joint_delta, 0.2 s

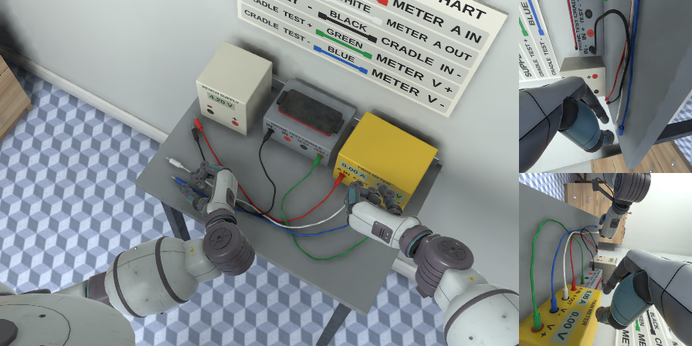R joints 103 66 -114 110 5 13 -2, 690 -191 154, 81 31 -50, -33 94 5, 16, tips 21 33 153, 23 83 155, 8 55 93. L joints 26 13 -41 114 -55 -100 4, 559 175 46, 4 87 -50, -100 2 -5, 6, tips 21 -39 153, 24 -77 155, 9 -54 93. Torso joints 510. Base. Camera 156 -221 1290, 36 20 -91, 49 -87 0

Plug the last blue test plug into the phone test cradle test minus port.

R500500500500500500500501t500500500i499500500m500499499 L497502503499498503510499t500499500i500501500m500500500 B500500500
